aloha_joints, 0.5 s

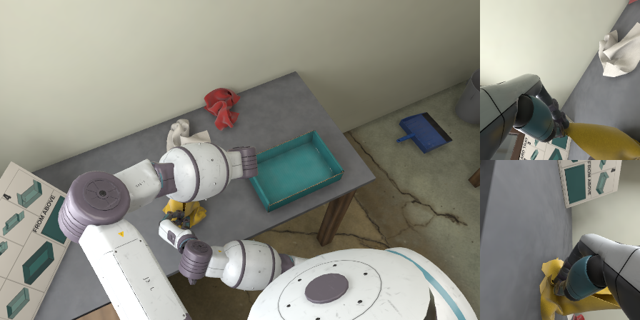R joints 50 6 -53 110 -30 -82 -4, 675 83 776, 53 -53 -66, 76 65 8, 0, tips 19 49 154, 26 64 155, 6 62 154. L joints 135 8 -124 102 56 -105 93, 739 33 927, 8 69 -72, -96 -14 -24, 0, tips 17 -47 154, 31 -54 152, 6 -63 155. Torso joints 402. Base. Camera 112 144 2007, 46 -24 -85, -51 -86 -4
[2.359, 0.142, -2.158, 1.782, 0.969, -1.834, 1.622, 0.00, 0.017, -0.047, 0.154, 0.031, -0.054, 0.152, 0.006, -0.063, 0.155, 0.879, 0.110, -0.924, 1.927, -0.522, -1.432, -0.074, 0.00, 0.019, 0.049, 0.154, 0.026, 0.064, 0.155, 0.006, 0.062, 0.154, 0.402, 0.000, 0.000, 0.000]

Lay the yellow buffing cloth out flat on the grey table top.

[2.359, 0.141, -2.158, 1.781, 0.969, -1.835, 1.622, 0.00, 0.024, -0.079, 0.141, 0.029, -0.043, 0.146, 0.007, -0.052, 0.150, 0.883, 0.142, -0.935, 1.971, -0.489, -1.426, -0.091, 0.00, 0.024, 0.080, 0.142, 0.028, 0.043, 0.146, 0.007, 0.054, 0.150, 0.402, 0.000, 0.000, 0.000]
